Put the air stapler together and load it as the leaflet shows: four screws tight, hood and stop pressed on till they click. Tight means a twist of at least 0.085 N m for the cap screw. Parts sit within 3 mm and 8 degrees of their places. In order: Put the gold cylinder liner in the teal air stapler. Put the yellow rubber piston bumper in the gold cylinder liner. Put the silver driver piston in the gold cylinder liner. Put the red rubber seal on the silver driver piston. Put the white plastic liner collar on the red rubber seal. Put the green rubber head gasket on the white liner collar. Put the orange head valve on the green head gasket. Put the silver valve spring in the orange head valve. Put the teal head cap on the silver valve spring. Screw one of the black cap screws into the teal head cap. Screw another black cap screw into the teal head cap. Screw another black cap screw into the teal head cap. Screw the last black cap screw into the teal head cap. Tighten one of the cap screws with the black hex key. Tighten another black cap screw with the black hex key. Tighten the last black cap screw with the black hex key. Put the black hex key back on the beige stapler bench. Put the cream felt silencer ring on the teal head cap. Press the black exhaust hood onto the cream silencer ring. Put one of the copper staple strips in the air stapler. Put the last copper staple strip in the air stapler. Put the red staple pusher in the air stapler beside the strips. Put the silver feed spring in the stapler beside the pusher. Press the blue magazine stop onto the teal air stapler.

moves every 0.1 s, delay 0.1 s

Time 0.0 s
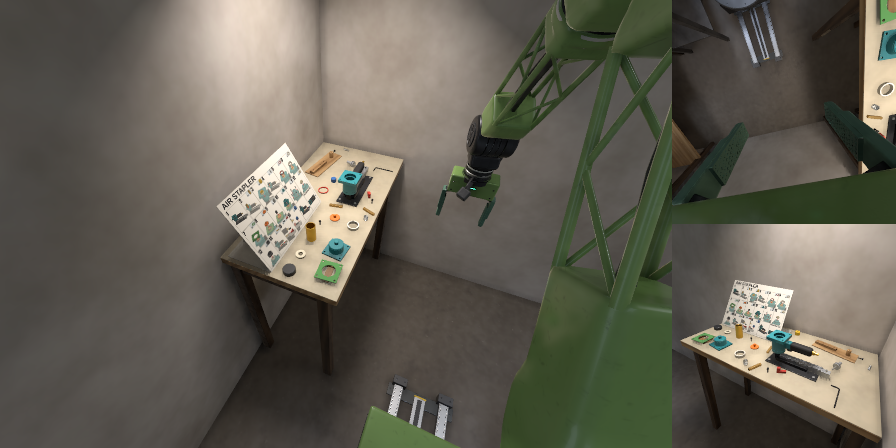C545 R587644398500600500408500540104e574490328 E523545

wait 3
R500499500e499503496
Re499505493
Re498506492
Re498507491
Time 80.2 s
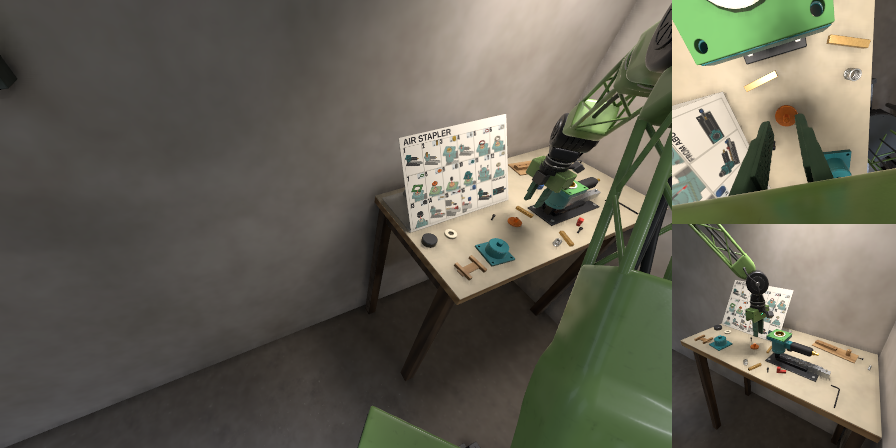C545 R655658424501600500538500408029e615517347 E523545

R488517496
R495507498
hold
hold
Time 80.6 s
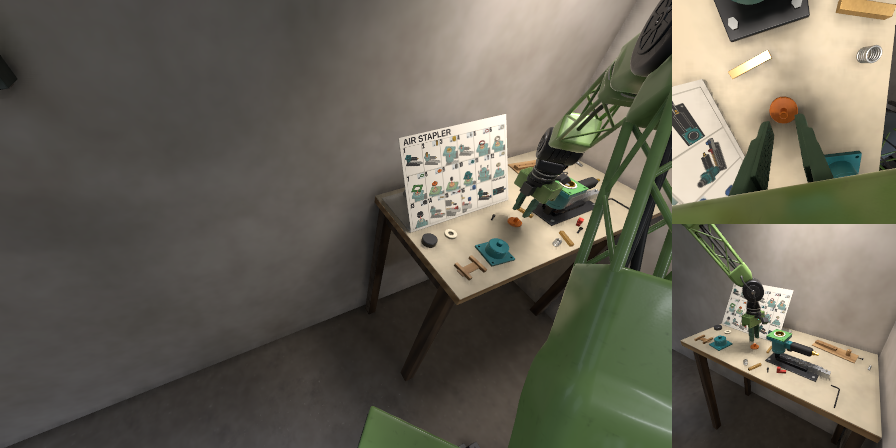C545 R650664423500600500538500408029e613519350 E523545

hold
hold
R501505500
R501512500
R500520501
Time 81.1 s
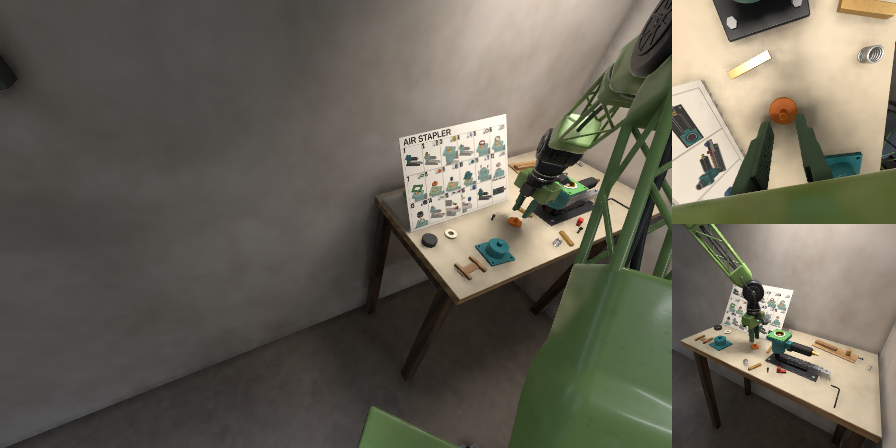C545 R651666423500600500538500408029e614519351 E523545

R500523501
R500519500
R500510500
R500503500
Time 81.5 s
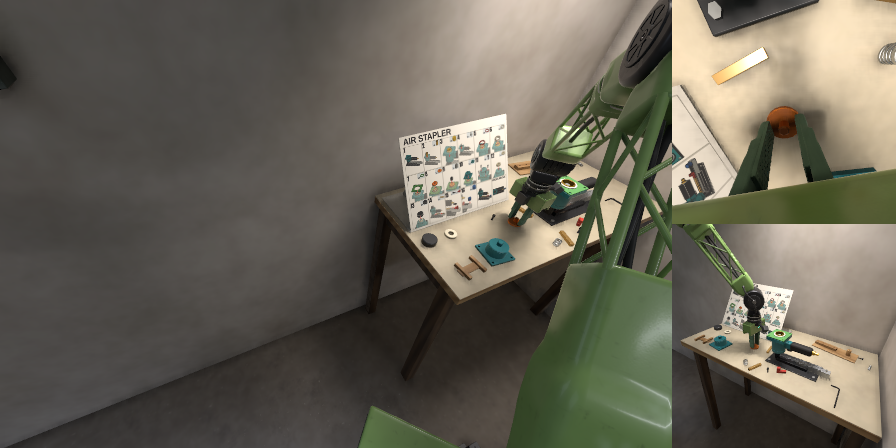C545 R651674423500600500538500408029e616524354 E523545

hold
hold
R500501500
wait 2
R500501500500500500490
R500501500500500500490
R500501500500500500490
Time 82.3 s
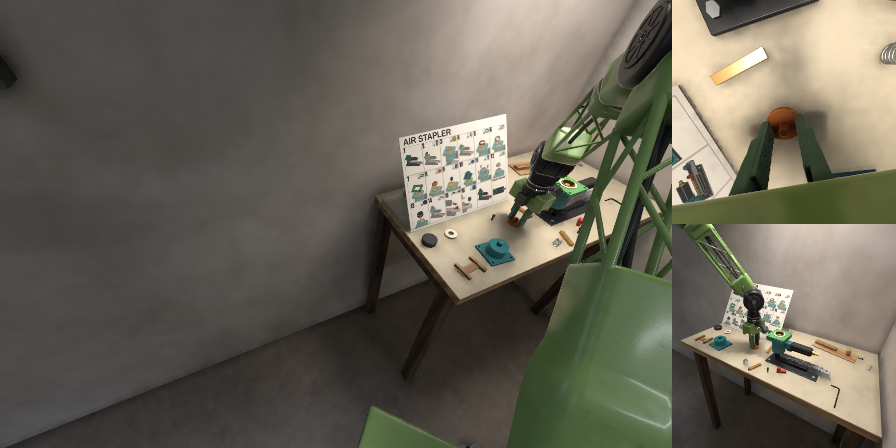C545 R651674423500600500538500408028e616525355 E523545

R500500500500500500480
hold
hold
hold
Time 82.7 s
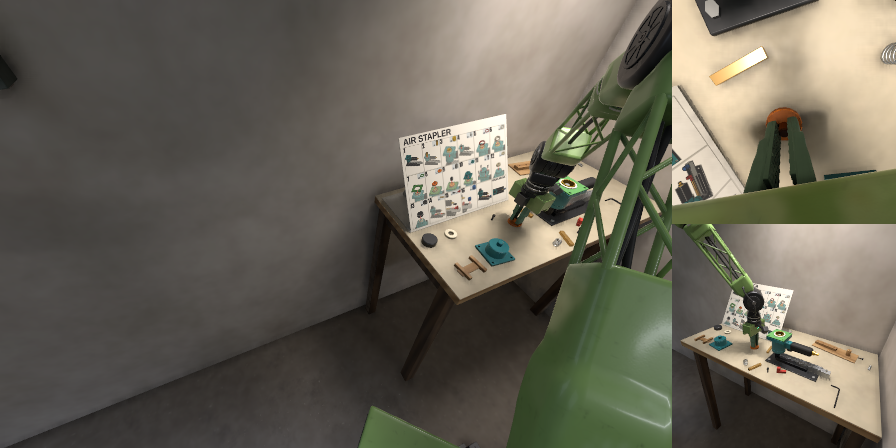C545 R651674423500600500538500408011e616525355 E523545

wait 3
R500495500
R501488501
R506476502
R513466504
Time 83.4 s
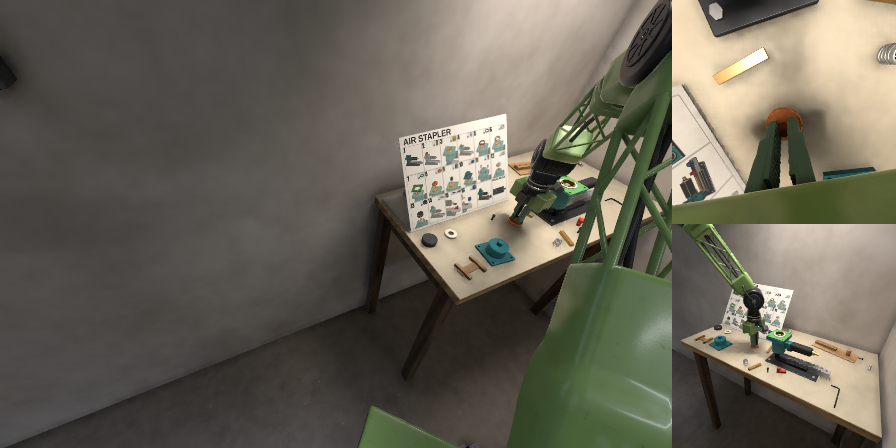C545 R651672423500600500538500408011e615523354 E523545

R520457506
R526453510
R531453511
R535456512
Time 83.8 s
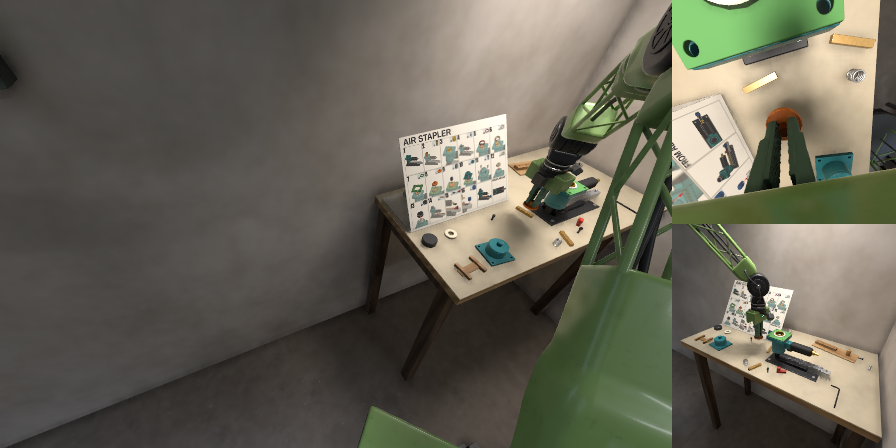C545 R660652426500600500538500408011e617517346 E523545

R540465514
R543476516
R541489514
R533498512
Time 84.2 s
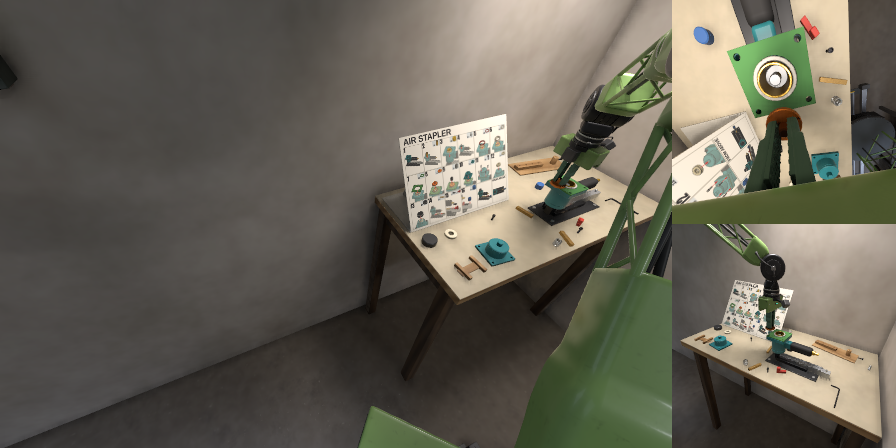C545 R677639432500600500538500408011e625522346 E523545

R521504507
R509505503
hold
hold
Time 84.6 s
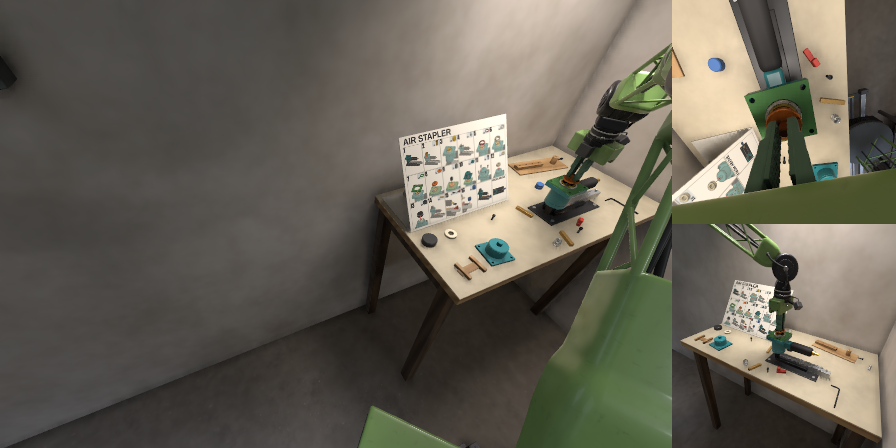C545 R685639435500600500538500408011e628525348 E523545

hold
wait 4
R500500501
hold
hold
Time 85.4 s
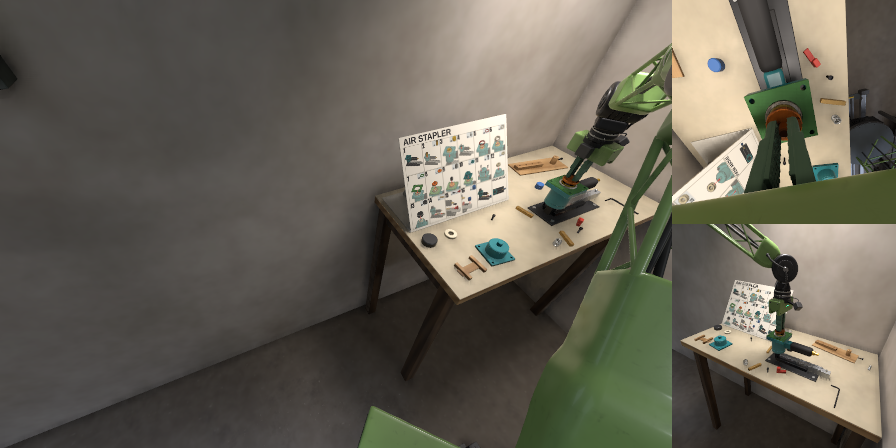C545 R685640435500600500538500408011e628525348 E523545

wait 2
R500501500
R500502500
R500503500
R500503500
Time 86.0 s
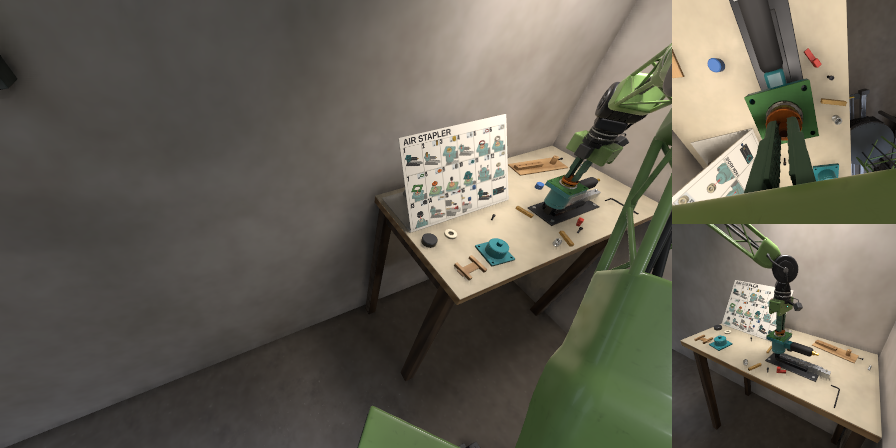C545 R685640435500600500538500408011e628526348 E523545

R500503500
R500503500
hold
hold
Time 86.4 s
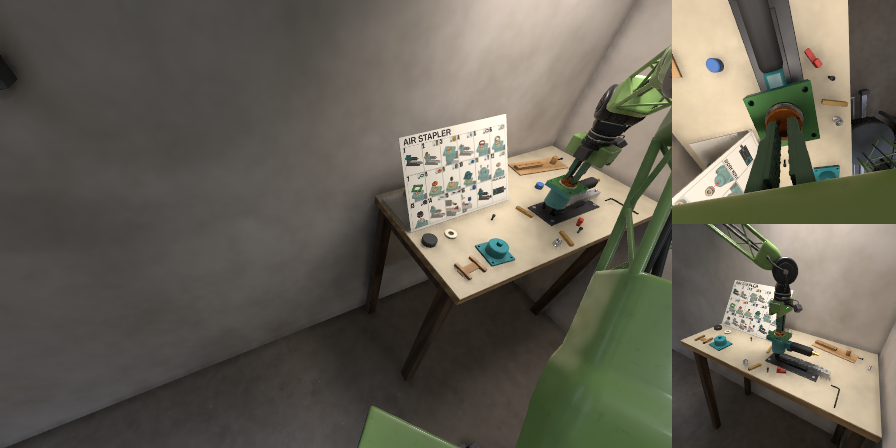C545 R685642435500600500538500408011e629526349 E523545

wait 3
R500500500500500500514
R500500500500500500507
hold
hold
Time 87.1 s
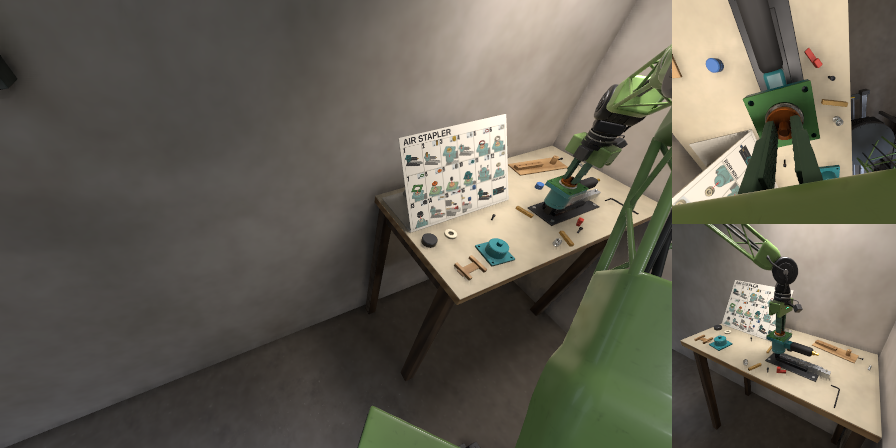C545 R685642435500600500538500408018e629526349 E523545

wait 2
R500495500
R500489499
R499481496
R497478491
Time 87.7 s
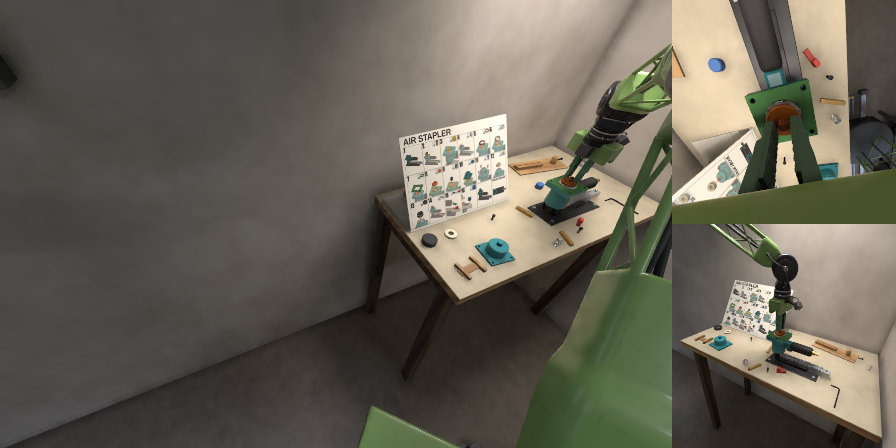C545 R685638434500600500538500408018e628525348 E523545

R493486478
R489500465500500500518
R486515455
R485526453
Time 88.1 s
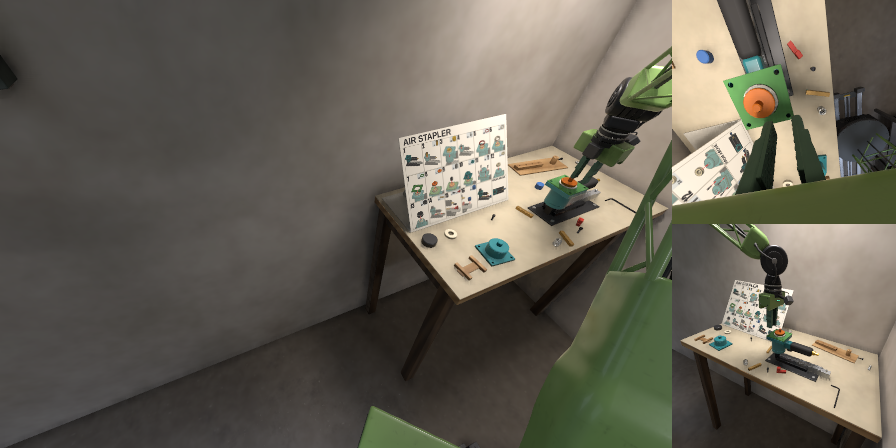C545 R681635424500600500538500408026e625517341 E523545

R487536457
R488544463
R490548470
R492546474
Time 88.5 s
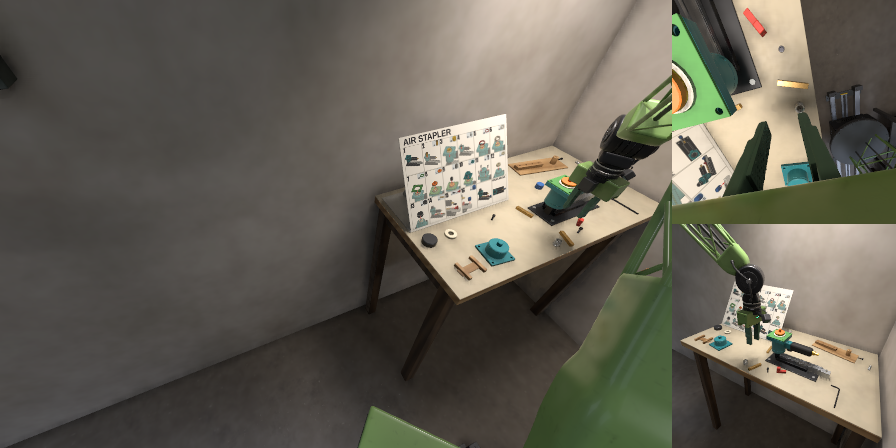C545 R675652406500600500538500408036e625512335 E523545

R495536482
R496523488
R498510494
hold
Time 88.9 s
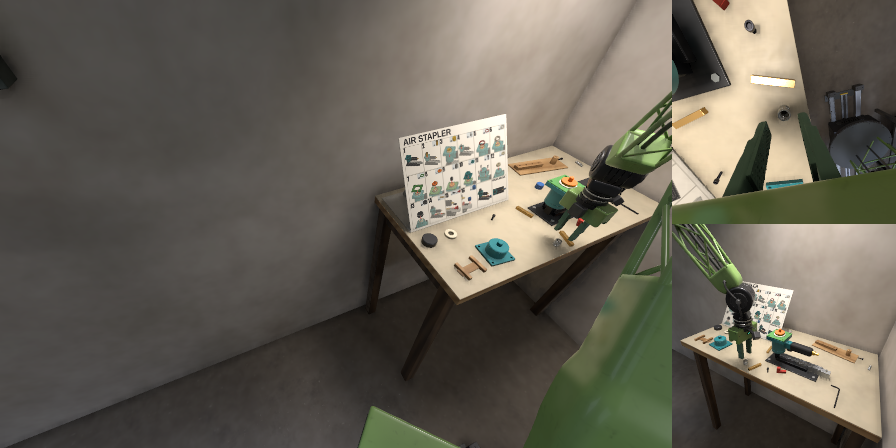C545 R673665399500600500538500408036e628515337 E523545

hold
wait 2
R500505501
R499512501
R500520501
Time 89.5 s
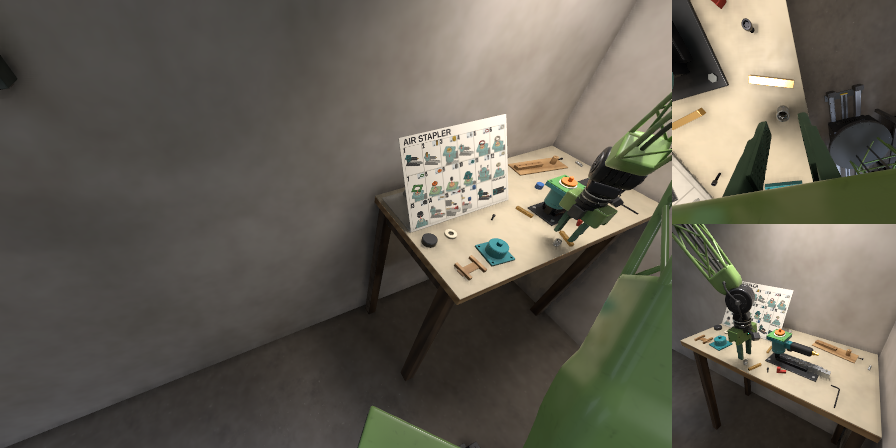C545 R673666399500600500538500408036e629516337 E523545

R500523500
R500518500
R500510500
hold
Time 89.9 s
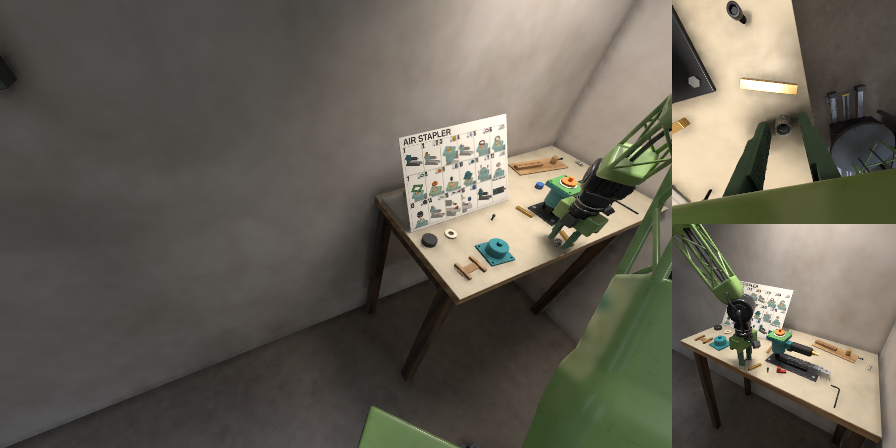C545 R673674399500600500538500408036e631521341 E523545

R500502500
hold
hold
hold
R500500500500500500464
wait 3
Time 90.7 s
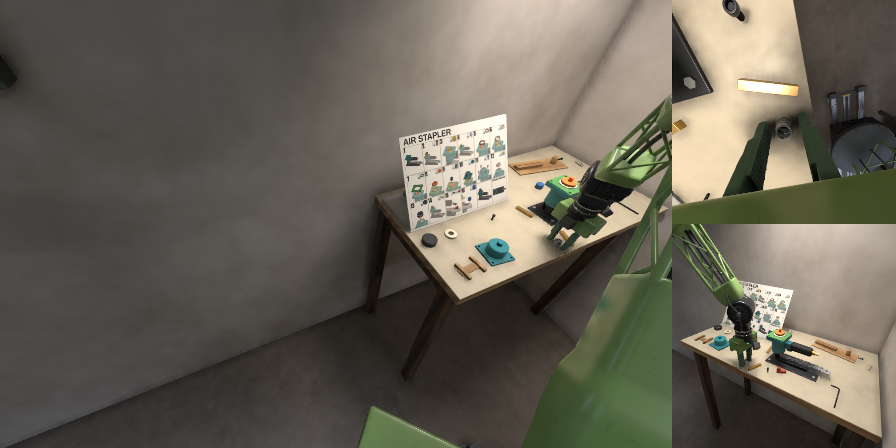C545 R673675399500600500538500408036e631521341 E523545

hold
hold
hold
hold
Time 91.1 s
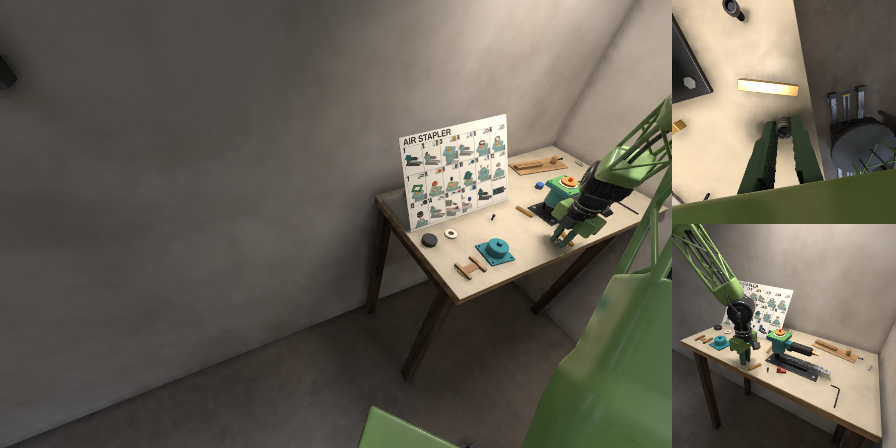C545 R673675399500600500538500408019e631521341 E523545

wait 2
R500494500
R501487502
R502474507
R504463513
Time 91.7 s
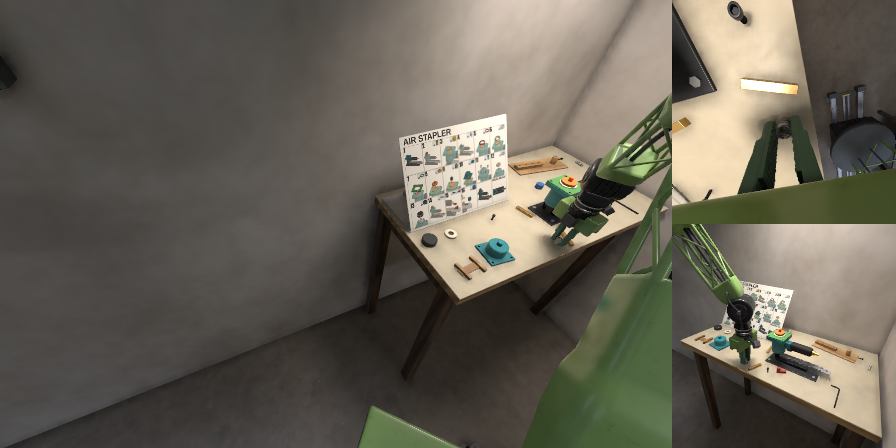C545 R674672400500600500538500408018e630519340 E523545

R506453520
R509449526
R510450531
R511453535
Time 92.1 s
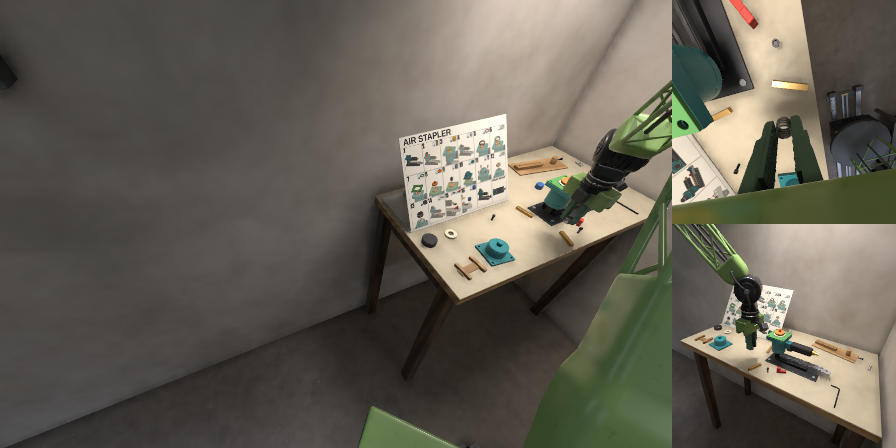C545 R676654407500600500538500408018e626514337 E523545

R513461541
R515470546
R514481544
R511492536
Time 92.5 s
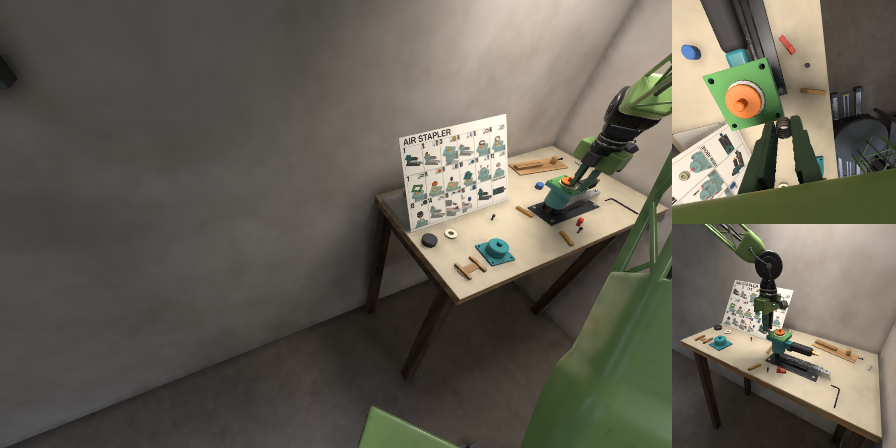C545 R682637424500600500538500408018e625517341 E523545

R507501522
R503505510
hold
hold
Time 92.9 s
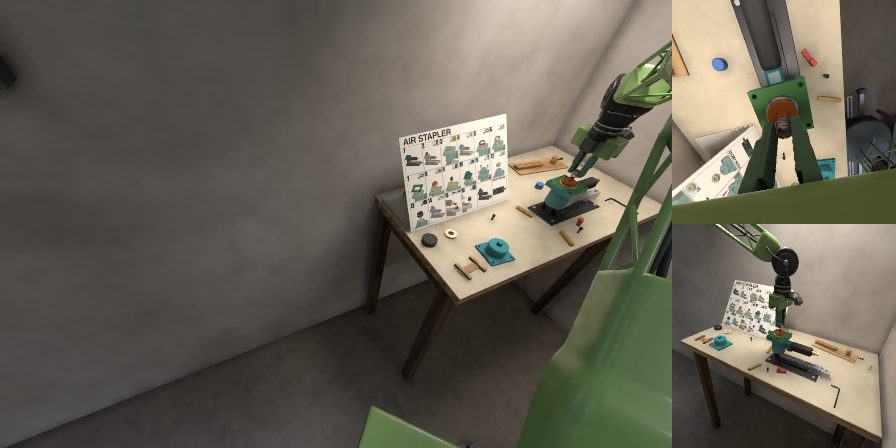C545 R685635434500600500538500408018e627524347 E523545

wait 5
R501500500
hold
hold
R500500501
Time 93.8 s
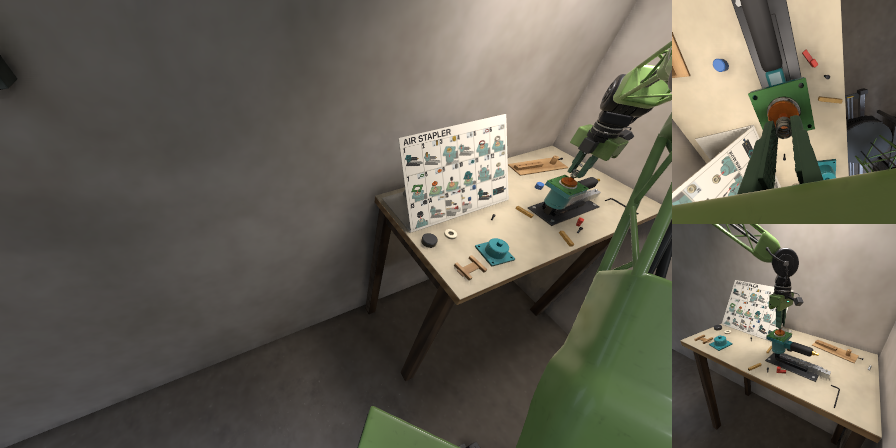C545 R685636435500600500538500408018e628524347 E523545

hold
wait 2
R500501500
R500503500
R500504500
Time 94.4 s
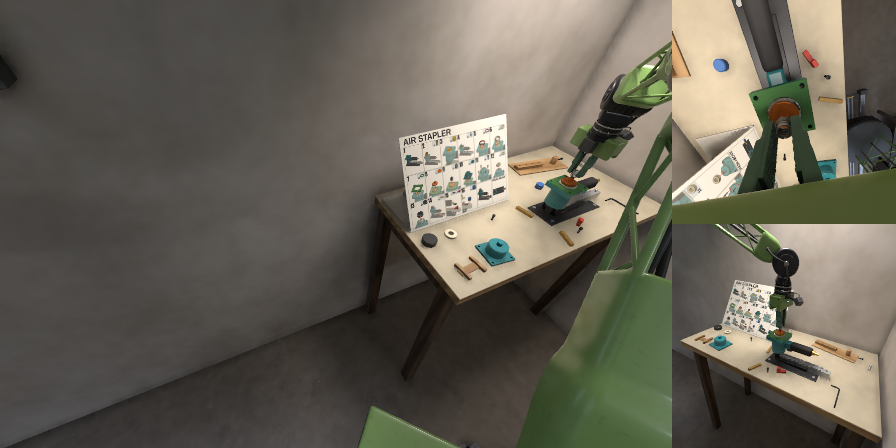C545 R685636435500600500538500408018e628524347 E523545

R500504500
hold
hold
hold
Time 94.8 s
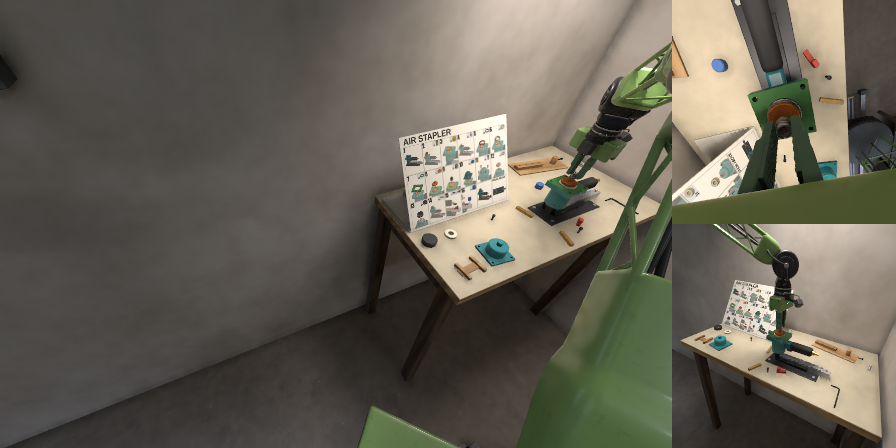C545 R685637435500600500538500408018e628525347 E523545

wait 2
R500503500
R500506500
R500507500
R500506500
R500504500
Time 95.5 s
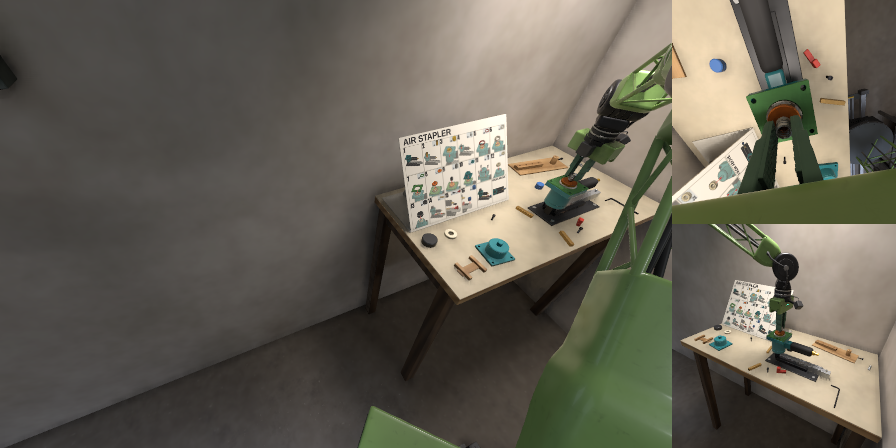C545 R685639435500600500538500408018e628525348 E523545

hold
hold
hold
R500500500500500500515
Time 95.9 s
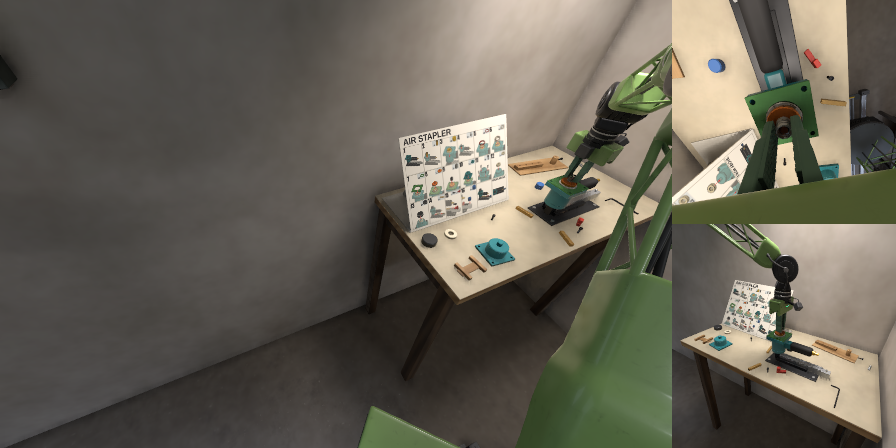C545 R685640435500600500538500408018e628526348 E523545

R500500500500500500508
hold
hold
hold
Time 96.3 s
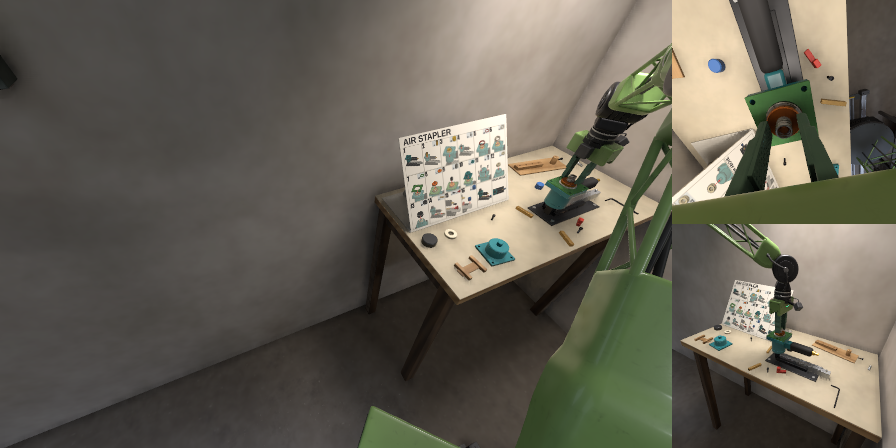C545 R685640435500600500538500408033e628526348 E523545

hold
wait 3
R500495500
R499489499
R494484496
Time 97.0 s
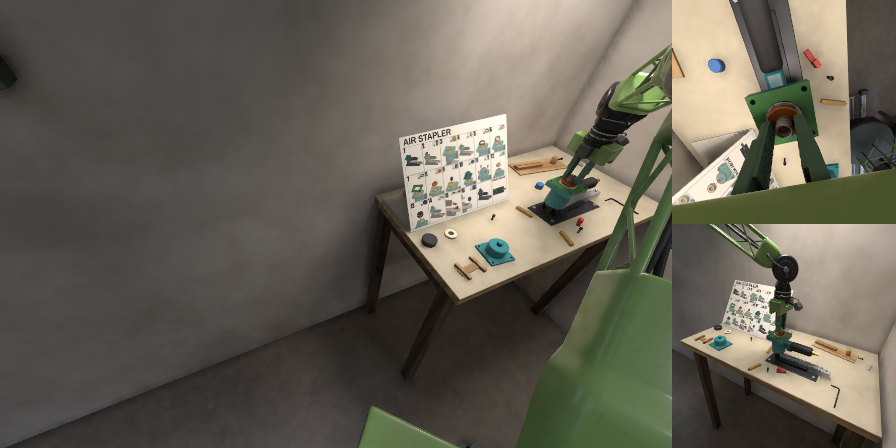C545 R685639435500600500538500408026e628525348 E523545

R488485492500501500540
R475494483500501500540
R464504475500501500540
R457512470500502500538
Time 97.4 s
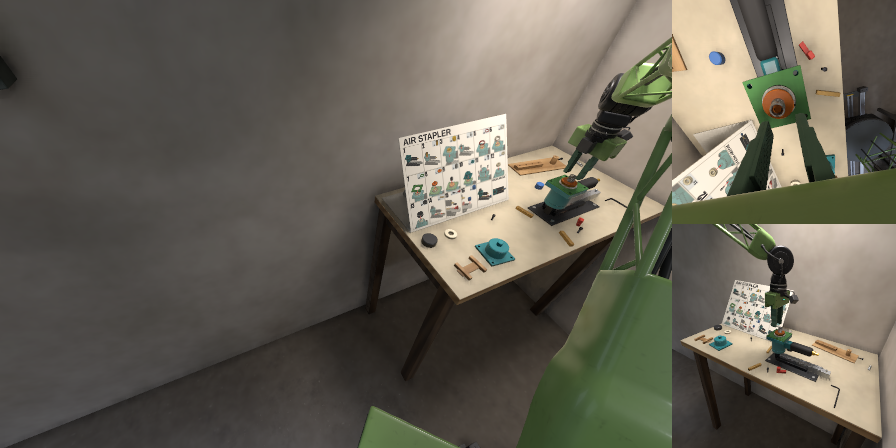C545 R677635430500600500537500407042e621516342 E523545

R455516468500502500500
R454517467500502500500
R453517467499502501500
R453517467499503501500
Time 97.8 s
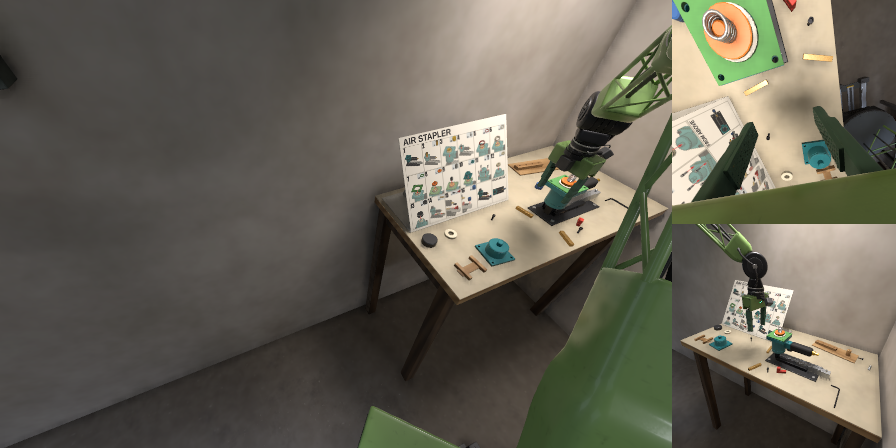C545 R660641418501600501535500406074e614508337 E523545

R453517468
R453517468500502500500
R454517468500502500500
R455517469499502500500
